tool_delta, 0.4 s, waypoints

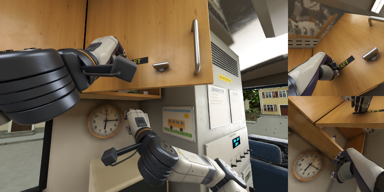R -70 72 422, -39 28 88, -11 -96 25, 26, tips 15 26 124, 21 68 125, 4 68 126, -13 68 122, -28 70 109. L -64 -130 296, 25 0 97, 0 100 0, 0, tips 15 -44 124, 21 -53 125, 4 -51 125, -12 -51 122, -28 -53 109. Base. Head -33 -6. Camera 1647, 0 -10 99, 100 0 0

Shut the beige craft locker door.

R499500500500500500501t500500500m500501500 L502501565500482500500t500497498i500503499m500501500r500500500l500500500 B500500500
